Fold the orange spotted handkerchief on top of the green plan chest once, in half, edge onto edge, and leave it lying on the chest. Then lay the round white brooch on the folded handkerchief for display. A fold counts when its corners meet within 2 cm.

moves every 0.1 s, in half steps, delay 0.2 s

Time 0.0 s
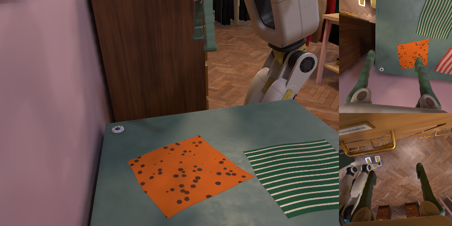C527 R538580709500600500486500599124e563438741 L520544441500600500514500401124e589444436

hold
L496502497500506500500
R503502501 L492506493497516499495
R506506504 L487510488497526499500
R508508507 L484512486496532500497
R511508508 L481512485495536498500
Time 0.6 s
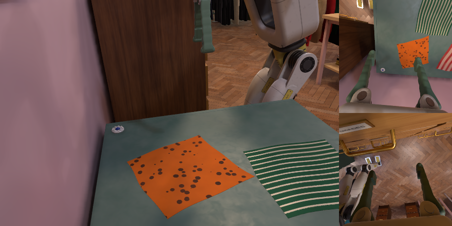C527 R538580710500600500486500599124e563438741 L519545440500600499505499400119e588444436

R514510511 L483512484495536498497
R515514512 L481512485496536500500
R515514512 L481512485496536500497
R518514513 L481514485495536498500
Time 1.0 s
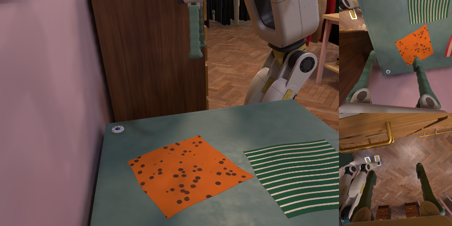C527 R541583712500600500486500599124e564440742 L515548437501600496478496402113e583442439

R518516513 L483514484495534498497
R517516512 L483514484496534500500
R517512512 L481512485496536500497
R514510511 L481512485496536500500
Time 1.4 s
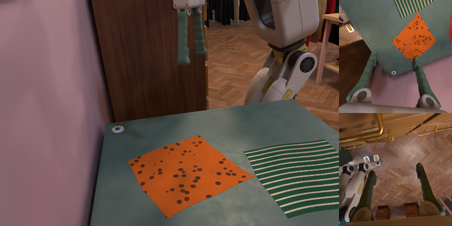C527 R545586715500600500486500599124e566442744 L511551433501600492453493412107e578442441

R512510510 L483512484496536500497
R508508507 L482512482495536498500
R504504504 L480512483495536498497
R503502501 L481514485496536500500
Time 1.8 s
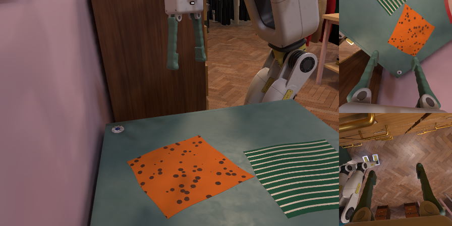C527 R548588717500600500486500599124e568443745 L507554430499599489430491429101e574442443

L481514485496536500497
L483512484496534500500
L481512485496534500497
L481514485496536500500
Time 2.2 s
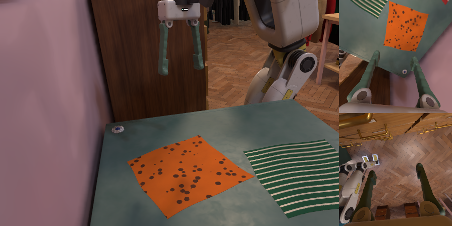C527 R548589717500600500486500599124e568443745 L503557426496599486413490451095e570442444

L481514485495536498497
L481512485495536498500
L481512485496536500497
L481512485496536500500
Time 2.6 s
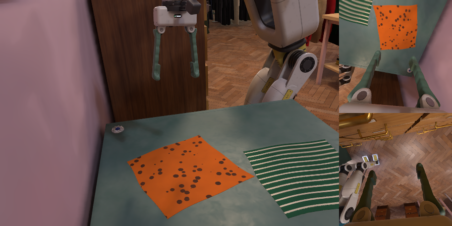C527 R548589717500600500486500599124e568443745 L499560423494599485403490477089e567443446

L481512485496536500497
L481512485496536500500
L481514485496536500497
L481512485496536500500e494512496
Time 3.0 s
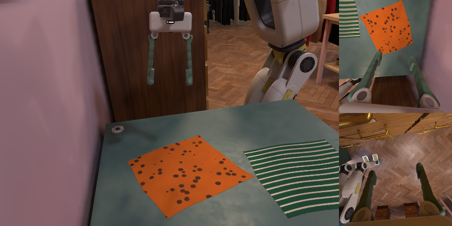C527 R548589717500600500486500599124e568443745 L494562420490598484401491505083e564444447

L481512485496534500497e493516495
L483514484495534498500
L481514485495536498497
L480512488496536500500e496514496
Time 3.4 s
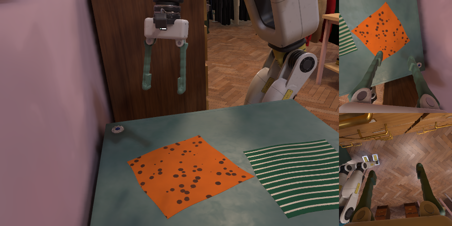C527 R548589717500600500486500599124e568443746 L490565416487598484405492532077e562446446

L481512485496536500497
L483512484496536500500
R500500500 L481512485496536500497
L481514485496536500500
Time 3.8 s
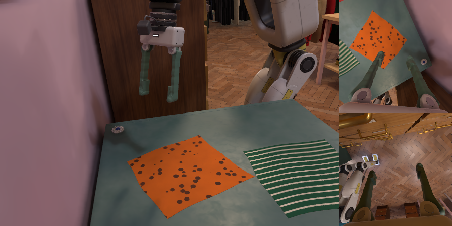C527 R548589717500600500486500599124e568443745 L486568413483597485418495557071e560449447

L482512487496536500497
L482512487496534500500e491520496
L482512487496532500500
L487510487497526499500
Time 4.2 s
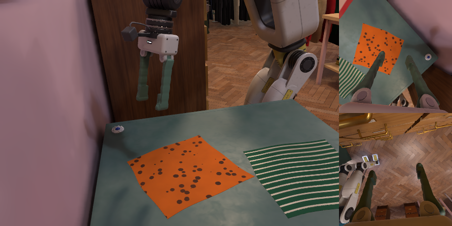C527 R548589717500600500486500599124e568443745 L482571410480597487437498578065e557452447

L489506492497520499500
L494504496497512499500
hold
hold
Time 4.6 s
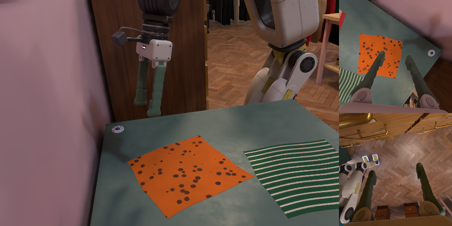C527 R548589717500600500486500599124e568443745 L480573407479597488452500588065e555455447

L502500499501500502500
R502506499 L502510499
R503520501501500497500e499520503 L502528499501500497500e493520499
R503536501e496534497 L503544501e487534497
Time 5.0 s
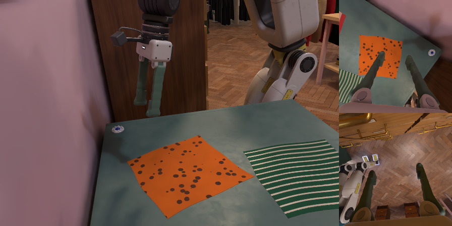C527 R548589717500600500486500599124e568443745 L480573407478597488453500588065e555456447

R502548499e493542495 L503554501e492542493
R498550501e495546498 L497548499e496540493
R500550500e494548501 L502550499e496542493
R500542500e494538496 L500540500e499538494
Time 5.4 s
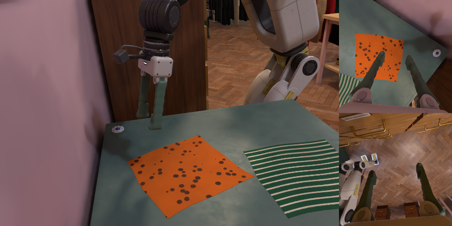C527 R549598717501600500486500599124e567451746 L480584407480597489453500588065e553462446

R498538501e495532494 L496534502e500534496
R498540501e479526486 L497536499e502536495
R500542500e463524480 L499536498e502536495
R504538500499500498500e469524482 L497530499501500502500e504530496
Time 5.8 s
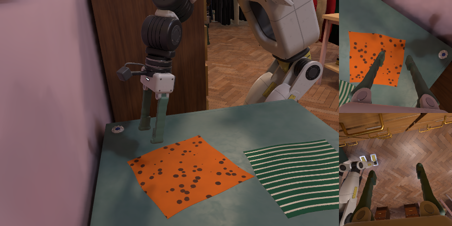C527 R549608717501600500486500599124e565460745 L480593407479597489453500588065e552471445

R504526500e486518485 L497518499e507522496
R503510501e497506490 L498502501
Re501502497 L500496500498500501500
hold
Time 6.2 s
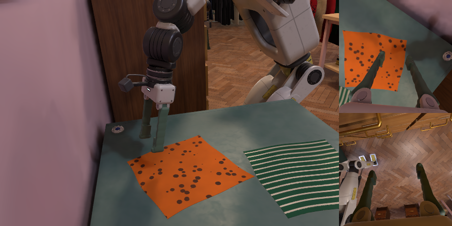C527 R550615717502600500486500599124e560465741 L479599407478597489453500588065e553478444

hold
hold
L497524508
L496544515
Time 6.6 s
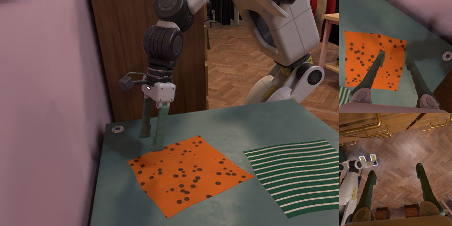C527 R550615717502600500486500599124e560465741 L479598407478597488453500588065e554478444

L496548515502498499500
L495542512
L499534507
L500526504
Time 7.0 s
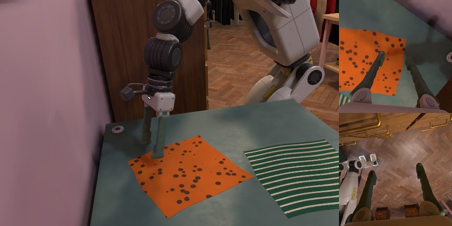C527 R550615717502600500486500599124e560465741 L478606410479597489452500588065e551482444

L501522502
L500518500
L501514502
L500514500
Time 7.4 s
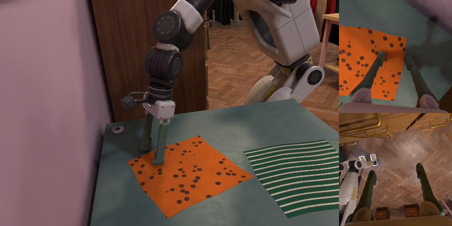C527 R550614718502600500486500599124e560465741 L478611411478597488452500588065e549486444

hold
hold
L502514499503500501477
hold
hold
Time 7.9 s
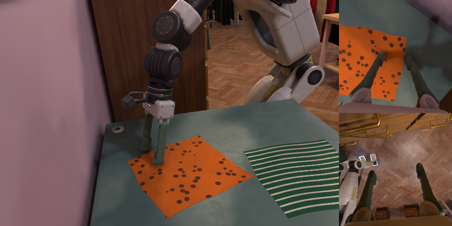C527 R550615718502600500486500599124e560465741 L478611411479597487452501588066e548486444

hold
hold
hold
L499514503503500501490
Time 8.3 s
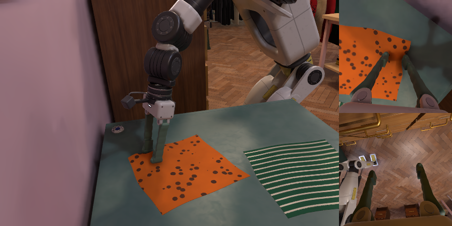C527 R550615718502600500486501599124e560465741 L478611410479597487452502588043e548486444

L501516502503500501490
L501516502504502500490
L501518502505502502490
L499518503504500503490
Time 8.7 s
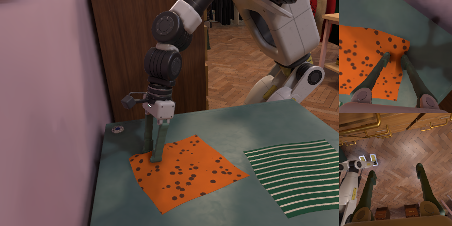C527 R550615718502600500486501599124e560465741 L478611410479597486452502588033e548486444

L499518503503500501490
L500518504504500500490
L502518504504500500490
L501516502503500501492
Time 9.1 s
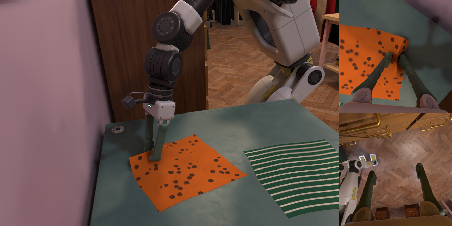C527 R550615718502600500486500599124e560465741 L478612410479597487452501588021e548486444

L501516502503500501493
hold
L501514502503500501495
hold
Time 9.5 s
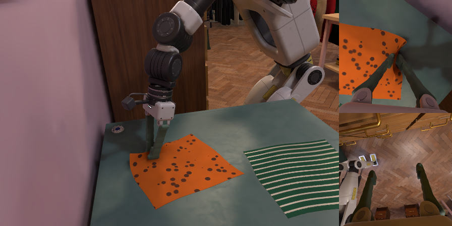C527 R550615718502600500486501599124e560465741 L478612410478597487452501588004e548486444

L503514501502500499500
hold
hold
L504490496502504499500
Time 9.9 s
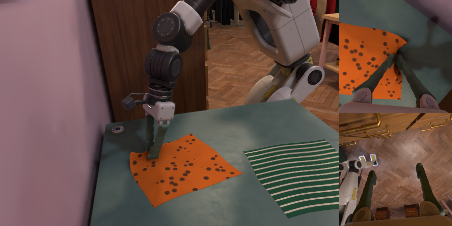C527 R550615718502600500486501599124e560465741 L478612411478597488452500588002e548486444

L507468487502508499500
L505448484501510502500
L508444480500510500500
L512450471
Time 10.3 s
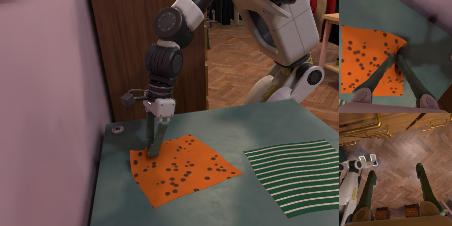C527 R550615717502600500486500599124e560465741 L479607409478597489456500590002e550484443

L517460458500504500500
L521476444
L525492438
L525506438
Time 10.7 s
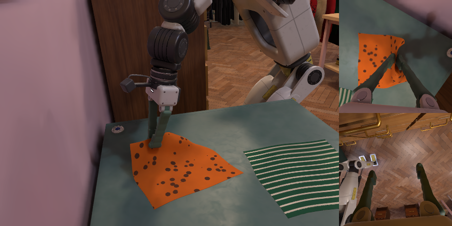C527 R550615718502600500486501599124e560465741 L482597401477597490460500592002e556479442

L525520443499500498500
L520528454
L514532466
L511536477
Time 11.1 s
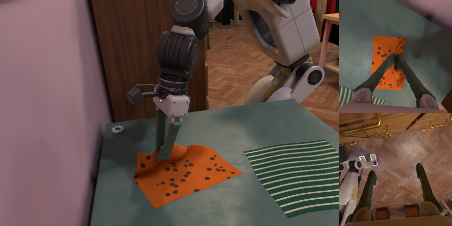C527 R550615717502600500486500599124e560465741 L488599389478597491460500592002e558483439

L507536483
L506534486
L504528489
L503516492
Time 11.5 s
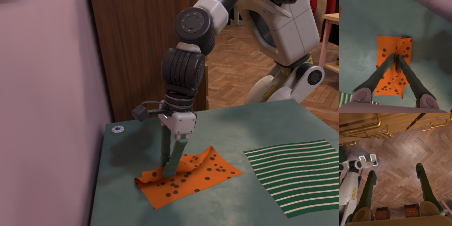C527 R550615717502600500486500599124e560465741 L490607384478597490460500592002e557489437

L504504494500500500518
L503498492
L505496488500500500538
L507496483
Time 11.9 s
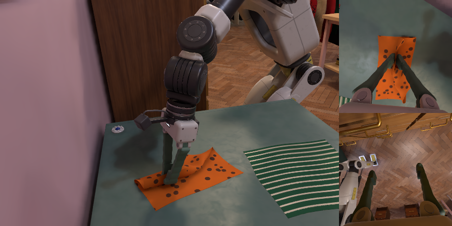C527 R550615717502600500486500599124e560465741 L491610382478597490460500592002e557493436

L506496481
L504500487
L504500491
L508500485
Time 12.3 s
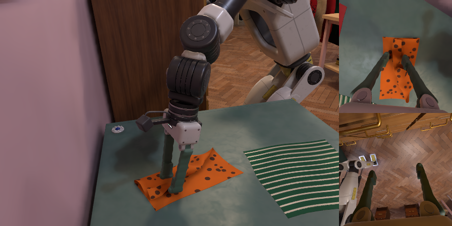C527 R550615717502600500486500599124e560465741 L492609378478597491460500592040e557494436

L511500477
L513500473
L513494473500500500503
L512476485
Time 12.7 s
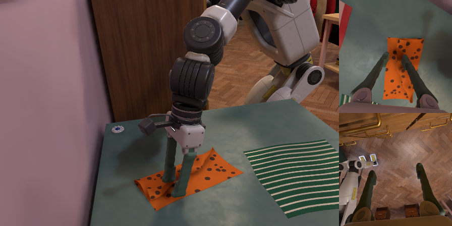C527 R550615717502600500486500599124e560465741 L494609375478597491460500592040e558495435

L513456503500500500503
L518452527
L523460546
L528474569500500500500
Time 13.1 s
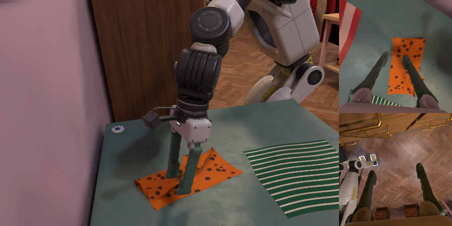C527 R550615717502600500486500599124e560465741 L497603373478597490460500592044e560493434

L532486585
L535490592
L533490593
L532492589
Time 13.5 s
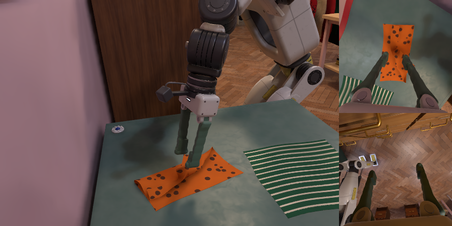C527 R550615717502600500486500599124e560465741 L503598389477597490460500592044e570478435

L529494580
L523496563
L516496546
L509498522
